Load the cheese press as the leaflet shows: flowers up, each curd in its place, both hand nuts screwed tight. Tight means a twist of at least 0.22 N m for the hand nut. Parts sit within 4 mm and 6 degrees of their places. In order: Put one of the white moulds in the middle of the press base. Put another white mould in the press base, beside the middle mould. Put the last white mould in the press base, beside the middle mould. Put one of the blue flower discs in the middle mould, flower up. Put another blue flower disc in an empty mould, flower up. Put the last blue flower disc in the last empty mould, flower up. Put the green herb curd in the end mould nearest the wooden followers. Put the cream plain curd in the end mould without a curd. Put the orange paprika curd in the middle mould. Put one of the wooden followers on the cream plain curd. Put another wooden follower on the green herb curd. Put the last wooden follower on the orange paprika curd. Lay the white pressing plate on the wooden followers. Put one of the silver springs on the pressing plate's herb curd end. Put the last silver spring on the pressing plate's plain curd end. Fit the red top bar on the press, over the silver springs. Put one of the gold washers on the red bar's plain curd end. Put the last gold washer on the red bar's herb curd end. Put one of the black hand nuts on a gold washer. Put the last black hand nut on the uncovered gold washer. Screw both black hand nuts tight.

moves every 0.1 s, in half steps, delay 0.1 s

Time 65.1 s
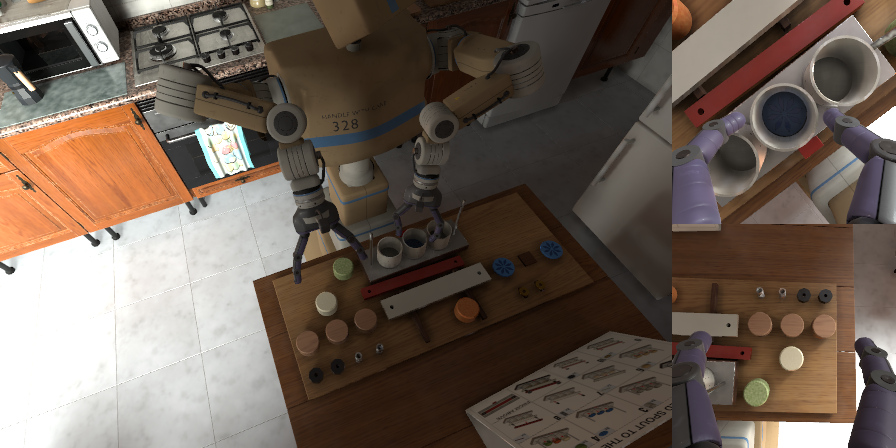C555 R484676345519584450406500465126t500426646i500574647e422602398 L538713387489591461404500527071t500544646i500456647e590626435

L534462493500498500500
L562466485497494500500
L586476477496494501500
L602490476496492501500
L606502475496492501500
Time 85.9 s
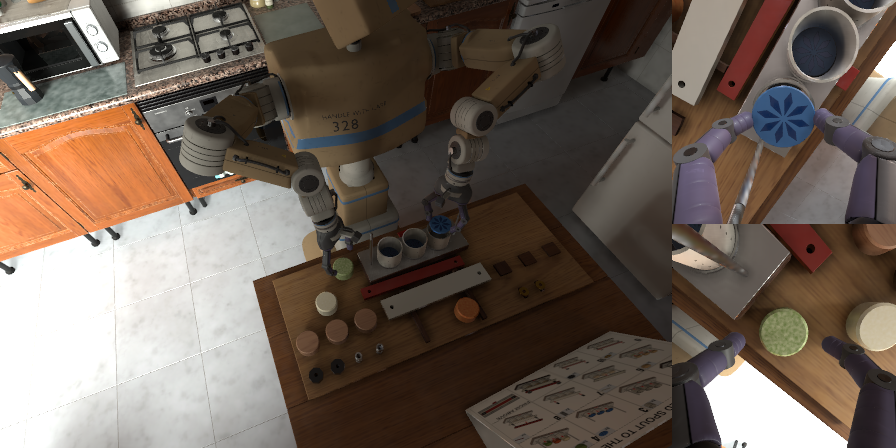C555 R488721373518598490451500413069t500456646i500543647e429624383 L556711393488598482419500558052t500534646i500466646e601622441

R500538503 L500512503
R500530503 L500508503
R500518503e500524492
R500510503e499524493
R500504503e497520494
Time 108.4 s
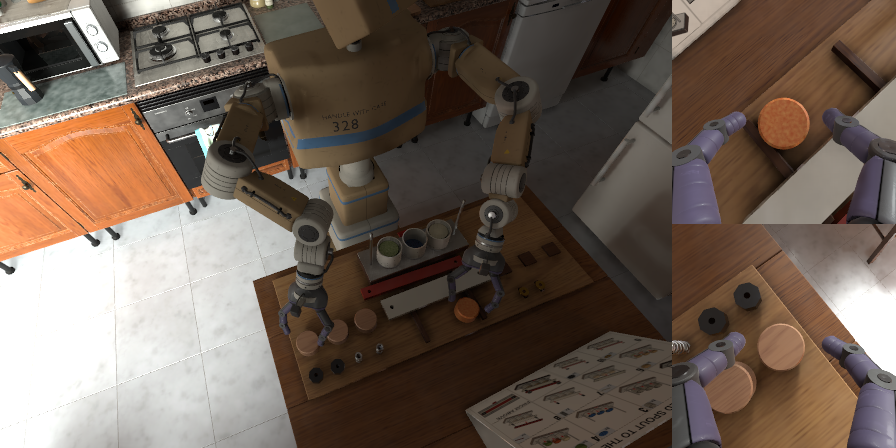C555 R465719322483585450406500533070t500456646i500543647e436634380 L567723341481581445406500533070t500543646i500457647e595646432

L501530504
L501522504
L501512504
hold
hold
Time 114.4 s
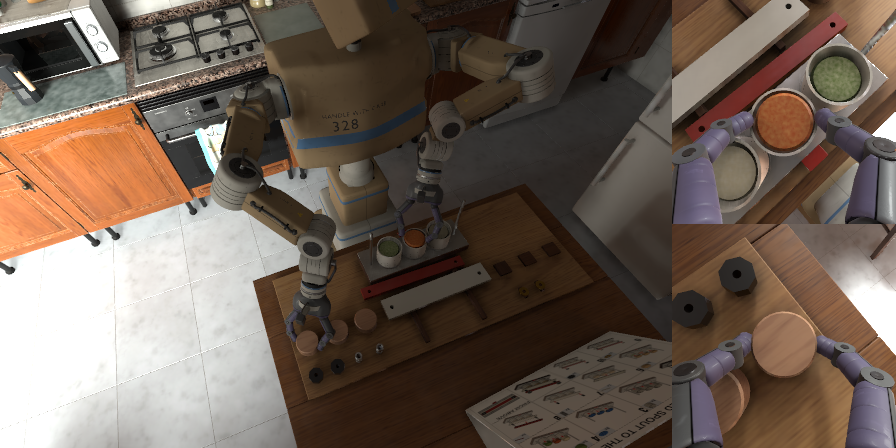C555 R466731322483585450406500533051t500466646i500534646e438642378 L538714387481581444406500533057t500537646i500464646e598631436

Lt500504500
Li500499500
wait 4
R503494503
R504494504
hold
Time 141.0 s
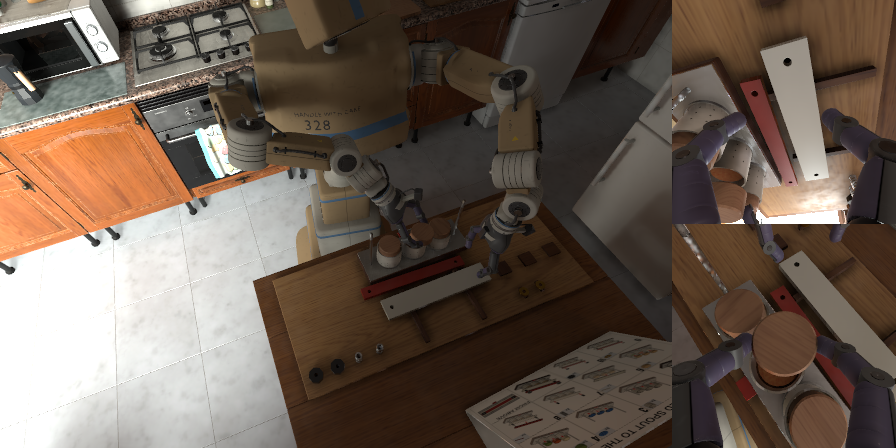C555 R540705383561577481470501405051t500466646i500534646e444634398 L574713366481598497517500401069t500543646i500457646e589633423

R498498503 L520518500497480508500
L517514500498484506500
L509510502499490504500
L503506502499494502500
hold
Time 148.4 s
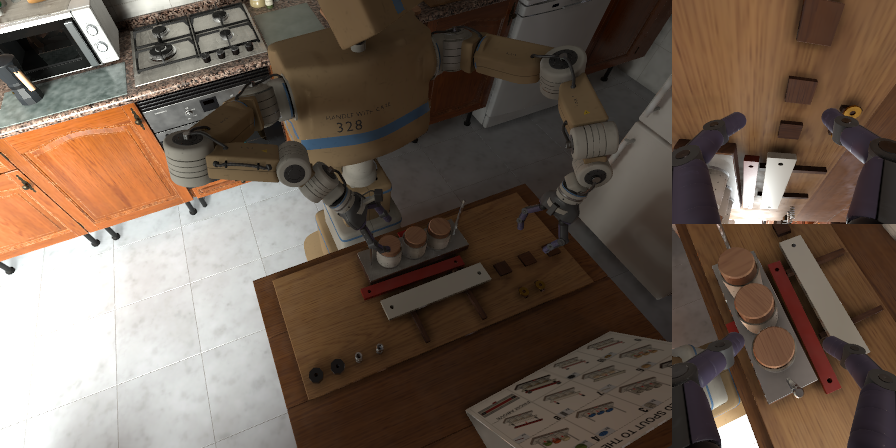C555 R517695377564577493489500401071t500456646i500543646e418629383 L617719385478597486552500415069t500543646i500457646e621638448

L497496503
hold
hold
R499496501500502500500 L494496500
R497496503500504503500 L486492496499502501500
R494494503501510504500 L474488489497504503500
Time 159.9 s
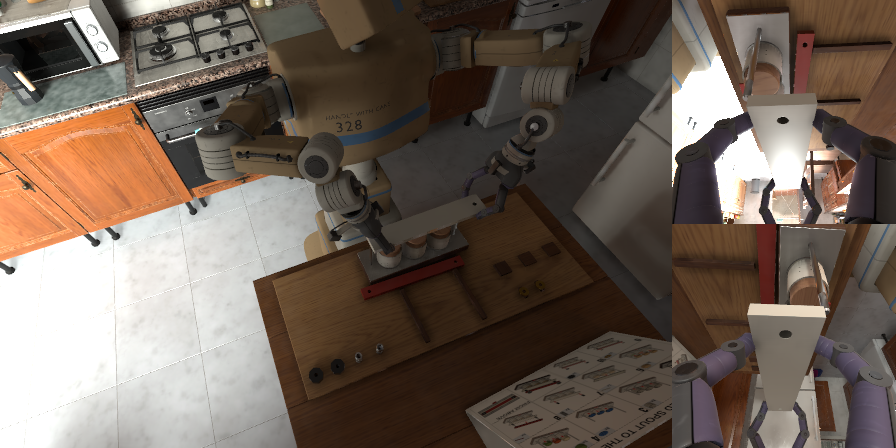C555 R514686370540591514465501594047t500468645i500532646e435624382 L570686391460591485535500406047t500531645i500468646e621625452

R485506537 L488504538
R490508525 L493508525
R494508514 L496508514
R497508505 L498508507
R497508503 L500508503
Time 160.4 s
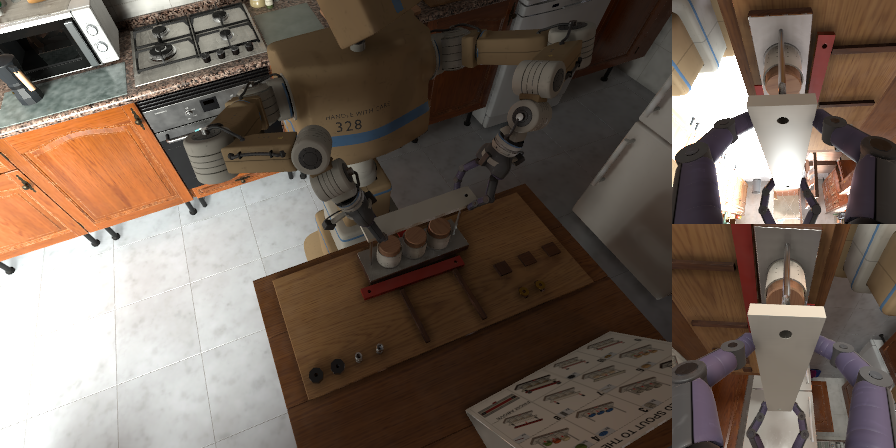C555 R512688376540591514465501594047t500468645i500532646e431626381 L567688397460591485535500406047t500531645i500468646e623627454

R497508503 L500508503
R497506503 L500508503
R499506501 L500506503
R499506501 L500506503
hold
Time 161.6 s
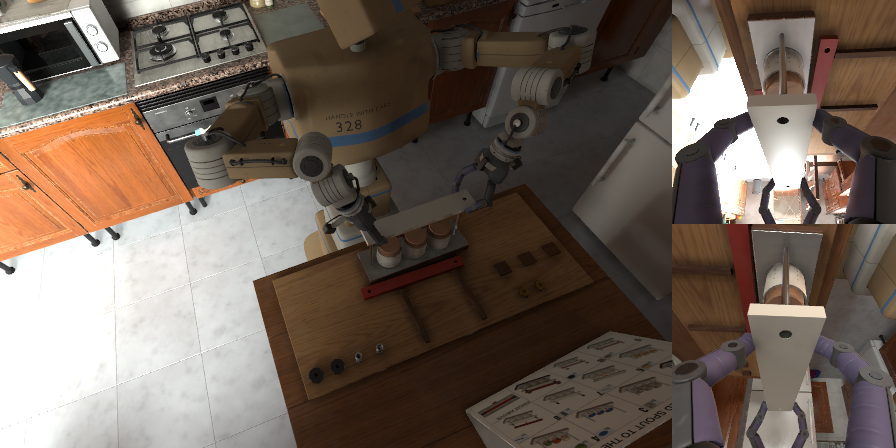C555 R512692376540591515465500594047t500468645i500532646e431628380 L567692397460590485535500406047t500531645i500468646e624629454

R497520503 L500522503
R497516503 L500516503
R497510503 L500510503
R499504501
R499500501 L500500503
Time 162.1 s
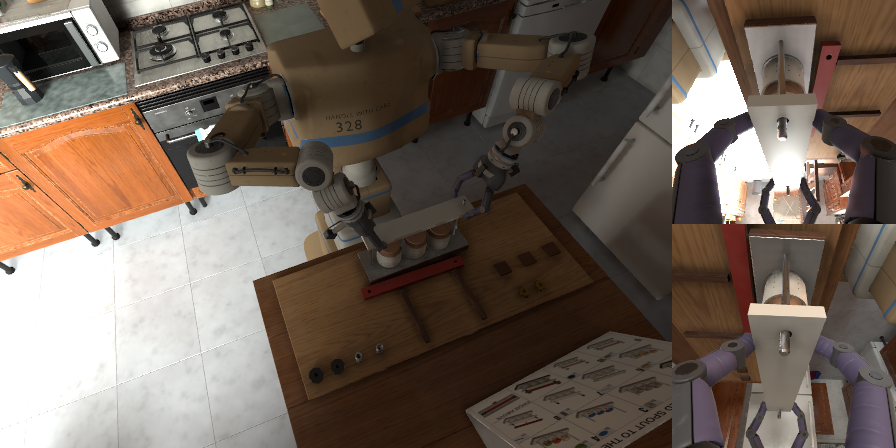C555 R512697376540591515465500594047t500468645i500532646e431631380 L567697397460590485535500406047t500531645i500467646e625632453

hold
hold
R497506503 L500506503
R497518503 L500518503
R497534503 L500534503
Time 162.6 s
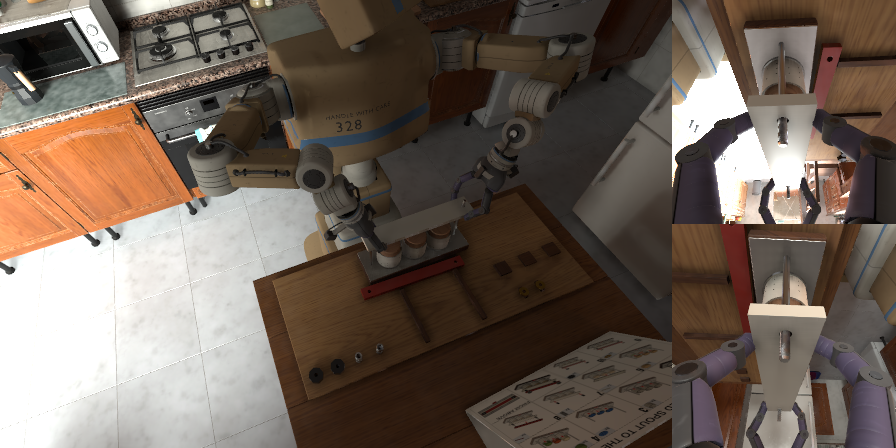C555 R512700376540591515465500594047t500468645i500532646e431633379 L567700397460591485535500406047t500531645i500467646e625634453

R499542501 L500542503
R499540501 L500540503
R497530503 L500532503
R497522503 L498520504
R497514503 L498512504
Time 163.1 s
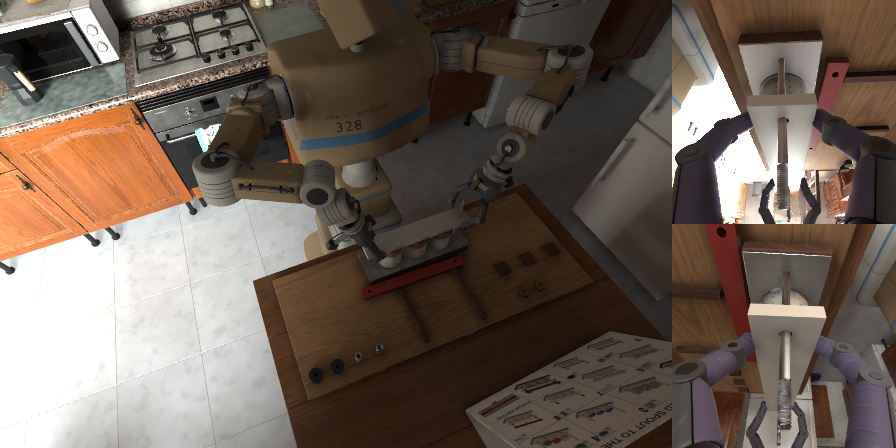C555 R512709376540591515465500594047t500468645i500532646e431638378 L567709397460591485535500406047t500531645i500467646e625639452

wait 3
Rt500520494i500469490 Lt500480494i500531490
Rt500507499i500489498 L500498503t500493499i500511498
Rt500499500i500501500 Lt500501500i500499500
Rt500497500i500503500 Lt500503500i500497500
Rt500495500i500505500 Lt500505500i500495500
Rt500491500i500509500 Lt500510500i500491500
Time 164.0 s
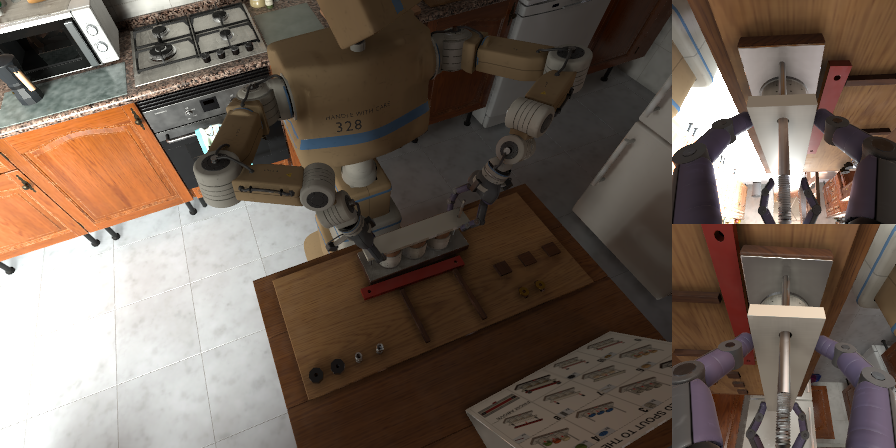C555 R512710376540591515465500594053t500465645i500535646e431639378 L567710397460591485535500406053t500534646i500465646e626640452

R500498503 Lt500508500i500493500
Ri500504500 Li500496500
Lt500501500
hold
R500496503
R500488503 L500488503
R499478501 L500478503
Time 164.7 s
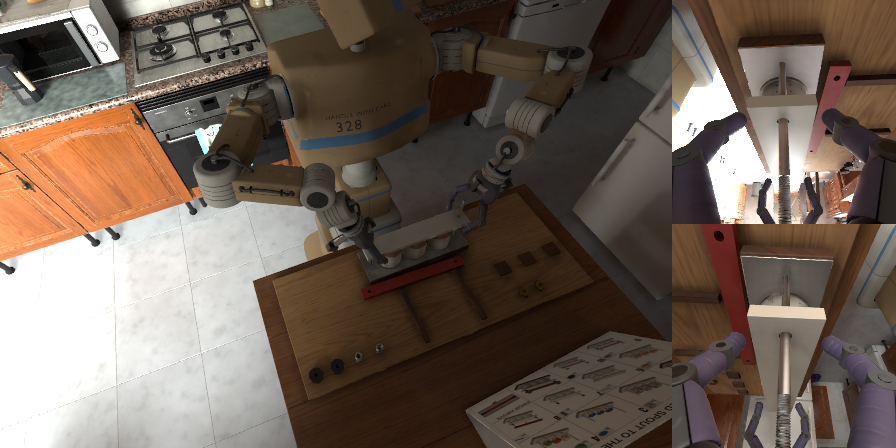C555 R512710376540591515465500594068t500457646i500542646e431639378 L567710397460591485535500406068t500543646i500458646e626639452

R497472503 L501466501500502497500
R494468500499498501500 L506458500502506496500t500501500i500499500e485462495
R485470492498494504500e508470506 L520460495505512490500e475458487
R475470484497488508500t500501500i500499500 L536466486505518485500t500503500i500496500
R466472471494482514500t500505500i500493500 L547478477504524480500t500503500
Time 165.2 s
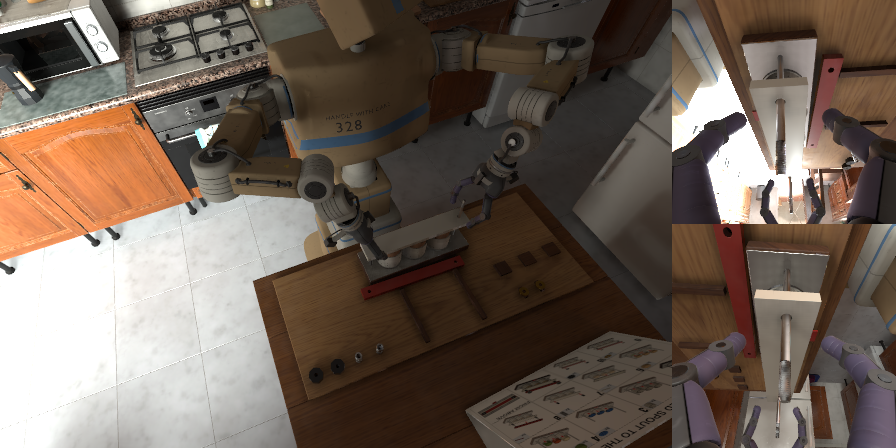C555 R510703375538591515462501593068t500457646i500542646e431632379 L571702396464593489529500404069t500543646i500457646e622631451

R461474462492476518500i500495500 L550488472504526478500t500505500i500495500e438450464
R463480458489472521500t500508500i500489499e546450515 L548496470504526475500t500504500i500496500e430454461
R466486456487472522500t500504500i500497500e556450517 L544500471503528473500t500505500i500495500
R469490453485470522500t500506500i500492499 L540504473500530473500t500504500i500495500
R474494453483470520500t500503501i500499501 L540506472499528474500t500504500i500495500
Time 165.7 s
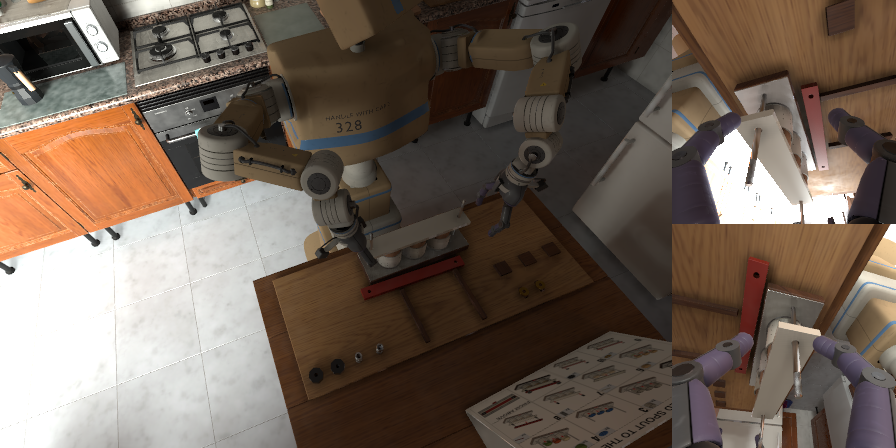C555 R500699363518597513442500581052t500465646i500533646e442621383 L584700388482598500505501400082t500550646i500451646e606621442

R480500454482470519500t500504500i500494500 L537510472497528473500t500505500i500495500
R484504455483470517500t500503500i500498501 L533510474497528473500i500496500
R486506454481472517500t500505499i500493499 L531510475496528474500t500505500i500495500
R488508454479472516500t500504500i500497500 L531512475493528474500
R491512454478470514500t500505499i500492498 L533514474493528474500t500506500i500494500
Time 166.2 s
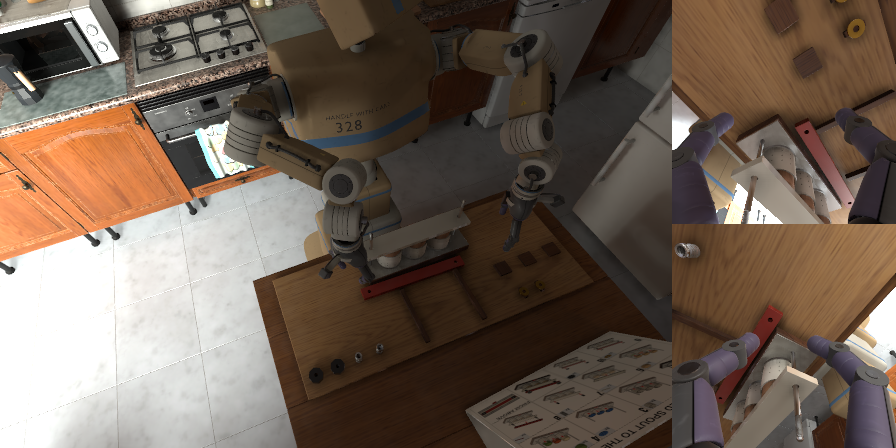C555 R495700350500600501422500562039t500471646i500527646e455618386 L594703380505600499479500402096t500557646i500444647e594622436

R494514454478470514500t500503501i500498501 L533516474491528475500t500504500i500496500
R497518452477470513500t500504499i500493499 L531516475490528477500t500505500i500495500
R500518452477470510500t500501501i500501501 L531518475490528477500e500524492
R500522449475470509500e513530491 L531520472487530477500e508528491
R501524451477472507500i500503501e508540485 L533520471486528478500e514526495
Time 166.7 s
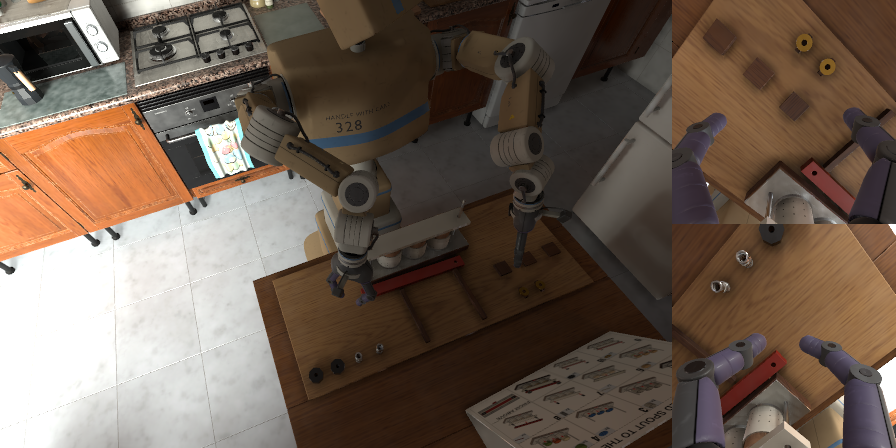C555 R494705336491598480408500538029t500476646i500522646e460622386 L604708372524596488454500411109t500563646i500438647e592626434

R504528448478472506500e504544483 L533520471487526479500e517528498
R506530447477472504500e501548483 L534522472487526482500e524530497
R507534448479474503500e502550485 L533524471485524484500e524532497
R508532452480478502500e506544489 L530522473487520485500e521534497
R509528459484484501500e510542493 L525518477489516488500e519534497
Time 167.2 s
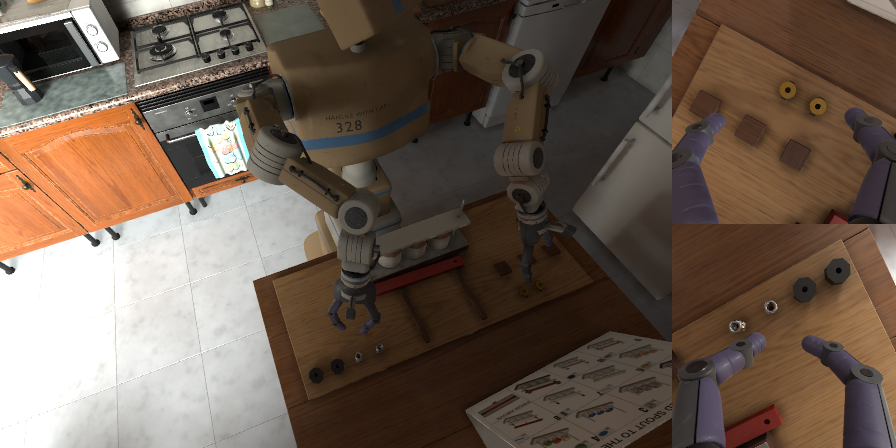C555 R495713321494592461401499514032t500475646i500524647e461632382 L613715363535589470435500424109t500564646i500438647e598632434

R508524466489488499500e512542495 L524518482492512491500e516536497
R505518479492492500500e510534496 L515514487493508495500e510530496
R503510489 L507510493e504522499
R502502496 L501502499e500518497
L500500503499502499500e497510497
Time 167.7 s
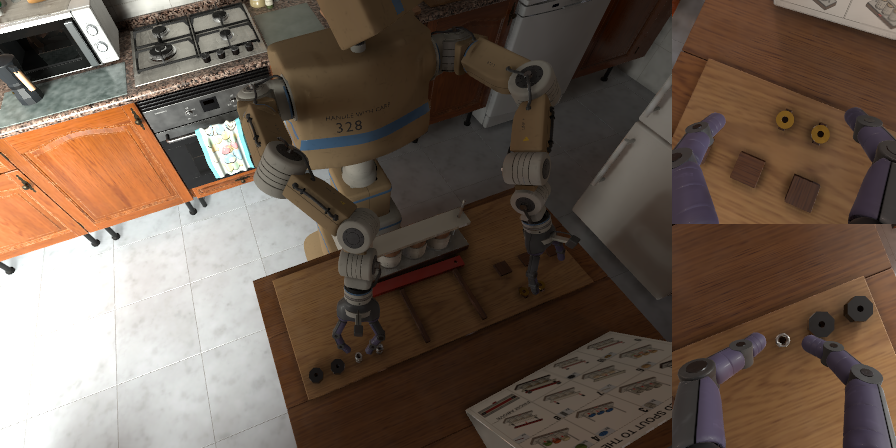C555 R498718313497589454400500506032t500475646i500524647e462638381 L617719358537585463429500429109t500564646i500438647e601637434

hold
hold
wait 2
L500496503
R499498501
L500496503
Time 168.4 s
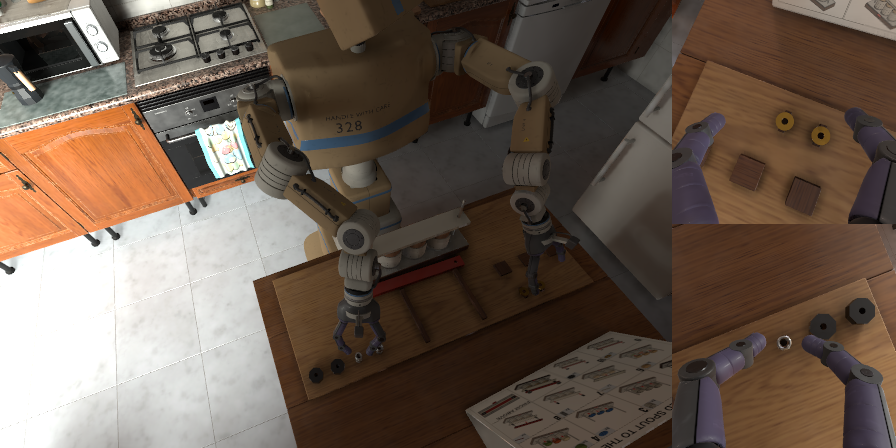C555 R498718313497588453400500506032t500475646i500524647e462638381 L618719358537585462429500430109t500564646i500438647e602638434

hold
hold
hold
R497506505
R495518507
R495532507
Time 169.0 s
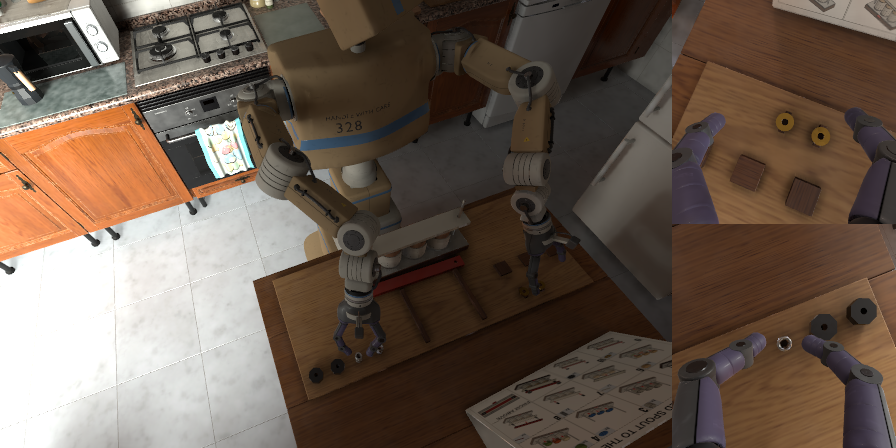C555 R498720313497588454400500506032t500475646i500524647e462639382 L618719358537585462429500430109t500564646i500438647e601638434

R495540507
R497538505
R497528505
R498518504
R498510504
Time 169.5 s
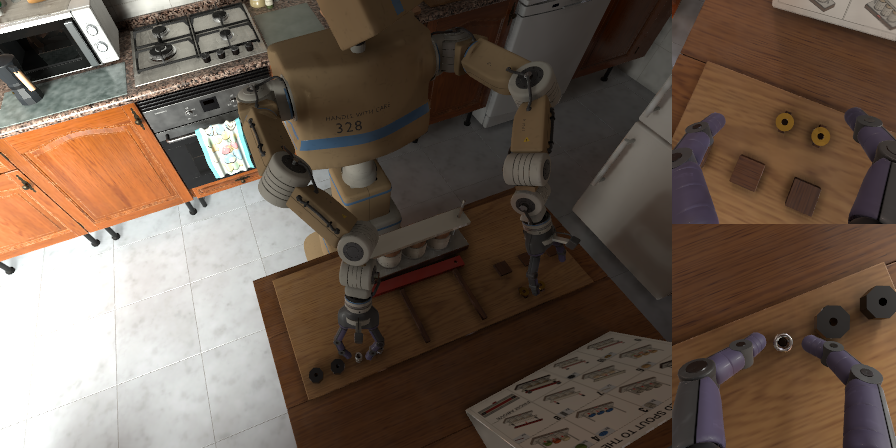C555 R497729313497588453400500506032t500475646i500524647e463645381 L618719358537585462429500430109t500564646i500438647e601638434

hold
hold
Rt500506500i500495500
hold
Rt500506500i500495500
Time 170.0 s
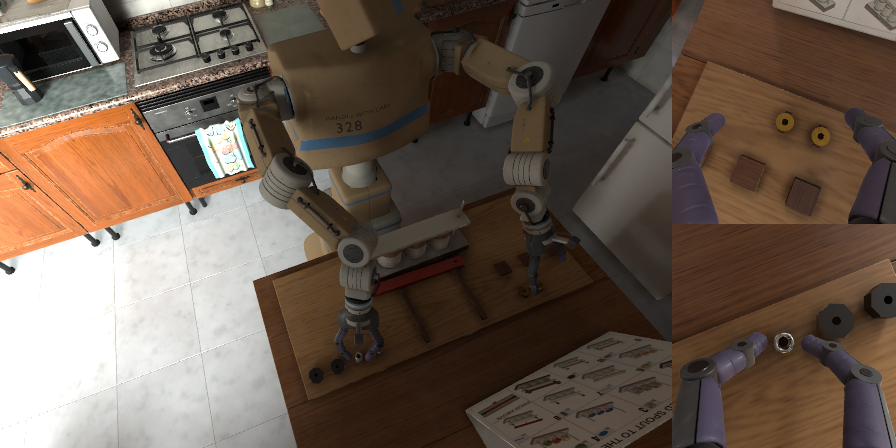C555 R497730313497588453400500506025t500480646i500521647e463646381 L618719358537585462429500430109t500564646i500438647e601638434

Rt500506500i500495500
Rt500506500i500495500
Rt500506500i500495500
Rt500503500i500495500
Rt500503498i500496498
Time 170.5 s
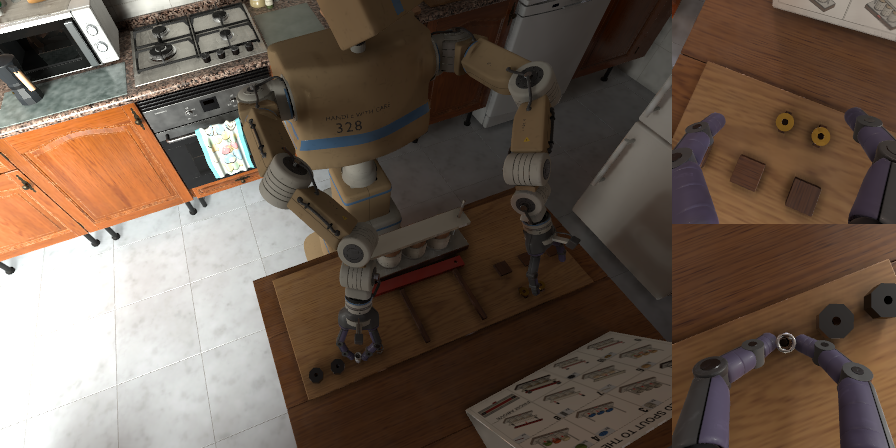C555 R497730313497588453400500506014t500486647i500516647e463646381 L618719358537585462429500430109t500564646i500438647e601638434

Rt500507497i500490496
Rt500511495i500484493
Rt500512495
Ri500484493
hold
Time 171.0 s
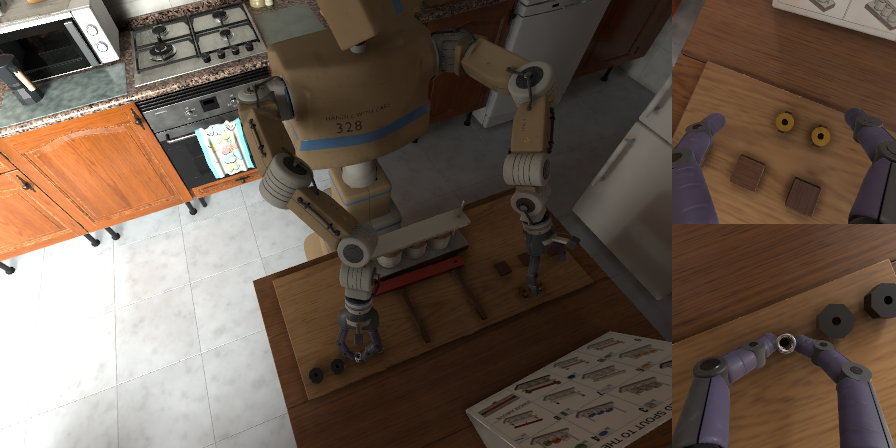C555 R497730313497588453400500506011t500487646i500515646e463646381 L618719358537585462429500430109t500564646i500438647e601638434

hold
R497488503
R497478503
R497464505
R497454505
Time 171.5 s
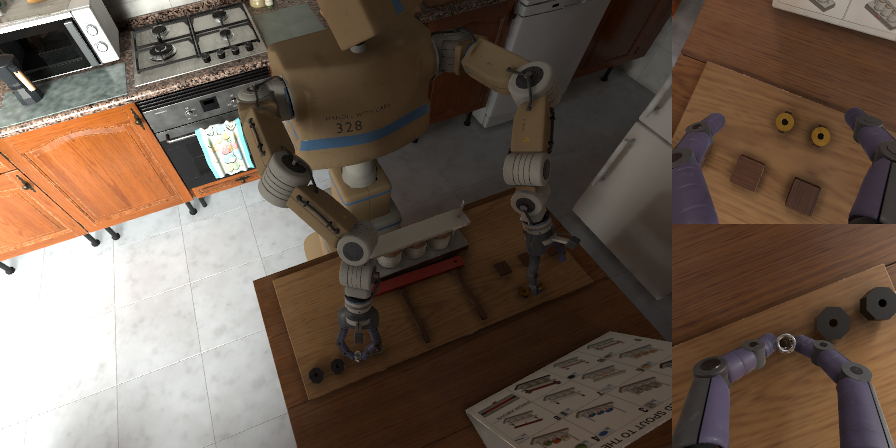C555 R497726313497588453400500506011t500487646i500515646e462643381 L618719358537585462429500430109t500564646i500438647e601638434

R498450507
R499454511500498500500
R502452523500496500500
R504444537500496500500
R505436554500494500500
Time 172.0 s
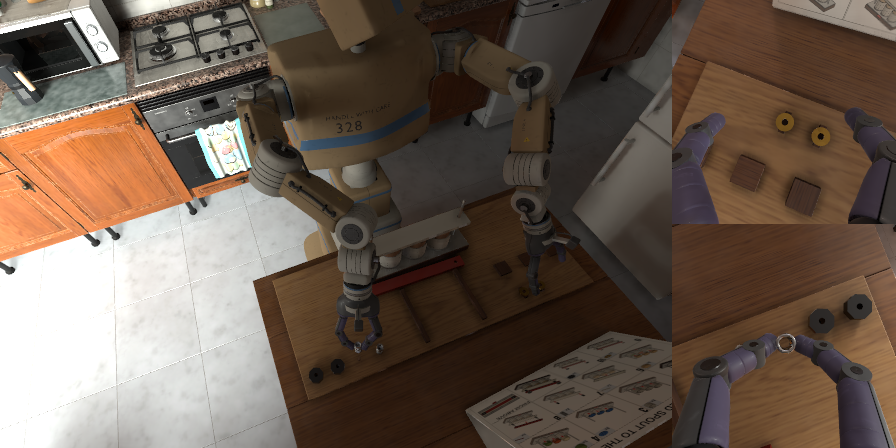C555 R498715316498588453400500504011t500487646i500515646e460636381 L618719358537585462429500430109t500564646i500438647e601638434

R509428570500490500500
R510428577501488501500
R512430583503488500500
R515434589503488500500e490440525
R513442593501488501500e497436532
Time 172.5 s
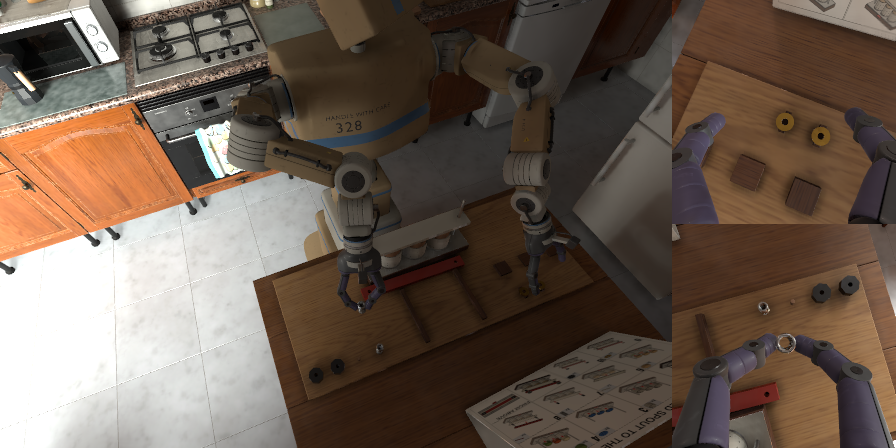C555 R501695337504588453400501493011t500487646i500515646e450617386 L618719358537585462429500430109t500564646i500438647e601638434

R515448594501488501500e501438537
R514452597503486500500e501444540
R515460594503488500500e504452537
R513468593503490500500e510454542
R511478581503492503500e514462536
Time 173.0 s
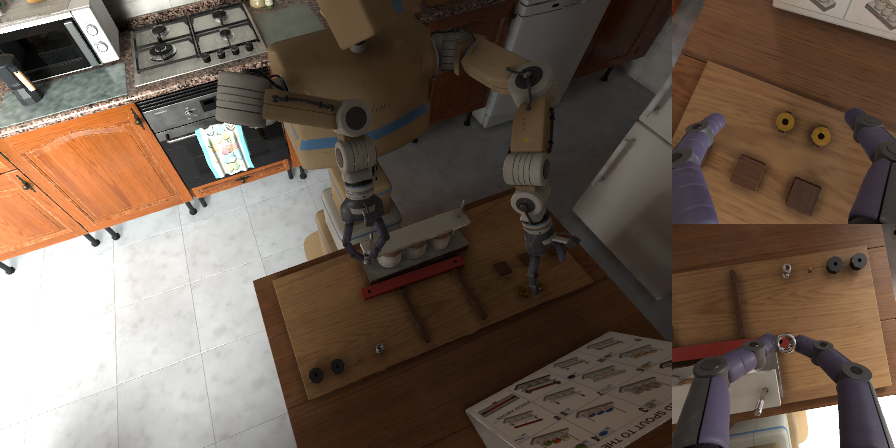C555 R505685359508588453401500483011t500487646i500515646e449605394 L618719358537585462429500430109t500564646i500438647e601638434

R510484574503494503500e514474528
R509490559503496500500 L499498501
R506494546
R503498530500498500500
R502498520500498500500
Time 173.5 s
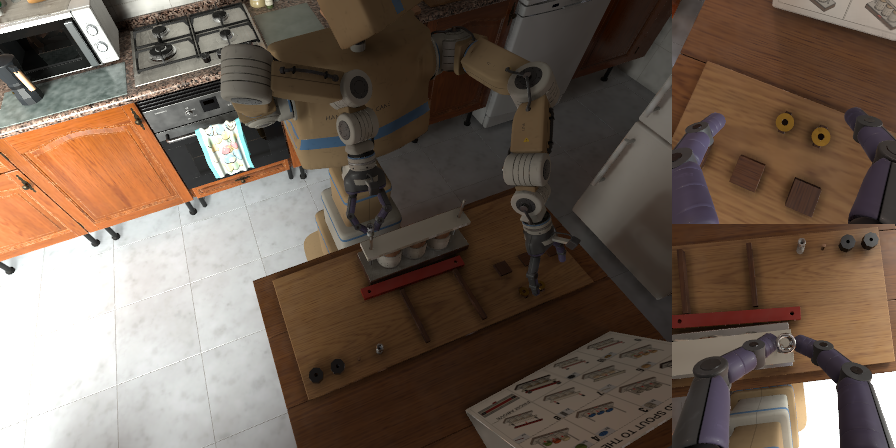C555 R508682374510588454402500479011t500487646i500515646e452598401 L618719358537585462429500430109t500564646i500438647e601638433

R499498511
hold
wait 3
R500498503
hold
R499498501
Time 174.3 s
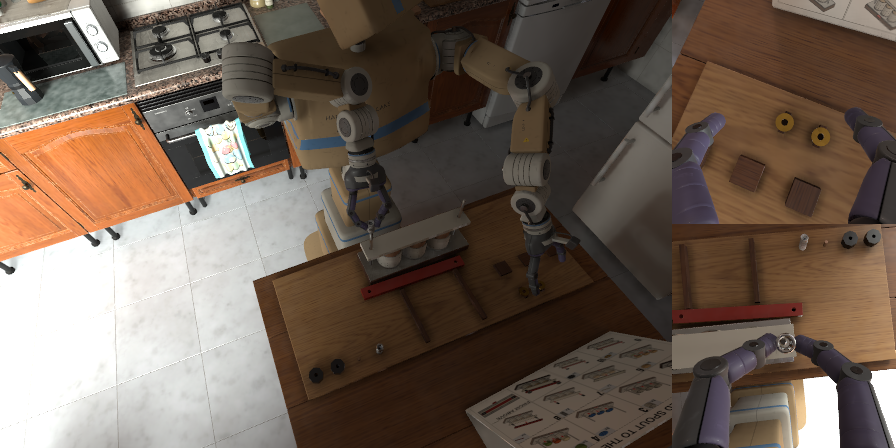C555 R508682376510588454402500478011t500487646i500515646e453597402 L618719358537585462429500430109t500564646i500438647e601638433

hold
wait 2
R499502501
R500508500
R500510500
R499510501
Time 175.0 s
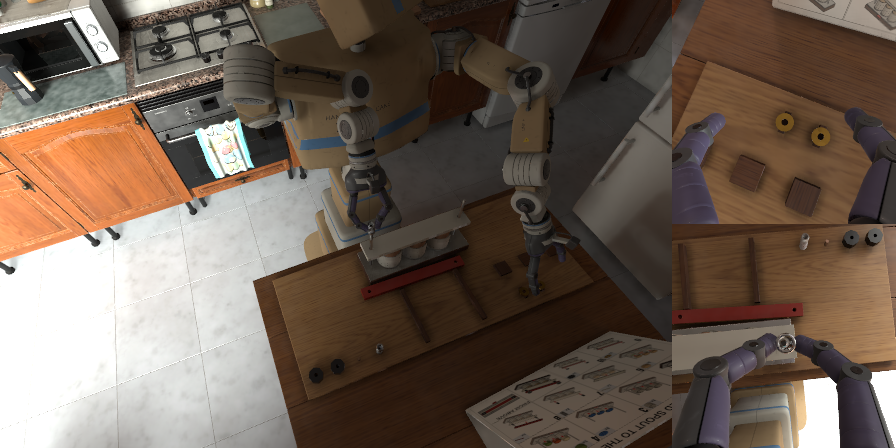C555 R508684375510588454402500478011t500487646i500515646e454598401 L618719358537585462429500430109t500564646i500438647e601638433

R498512504
R498518504
R499530501
R499544501
R500550503
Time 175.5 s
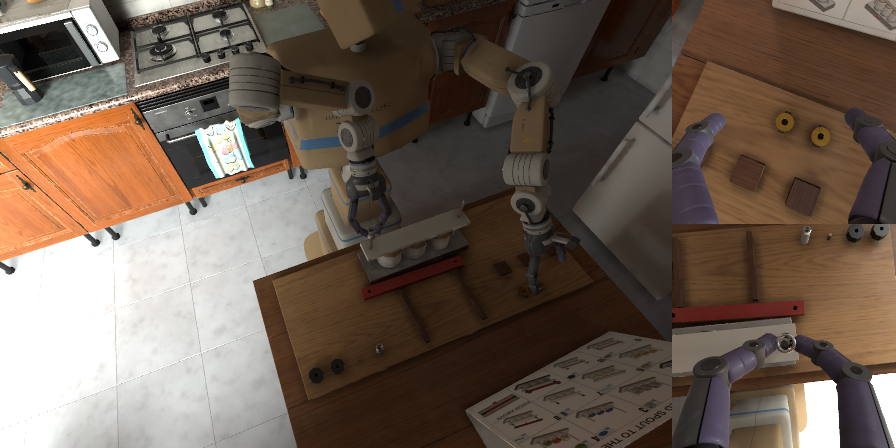C555 R508692375510588454402500478011t500487646i500515646e457602398 L618719358537585462429500430109t500564646i500438647e601638433

R497550503
R497540503
R497528503
R499518501
R499512501
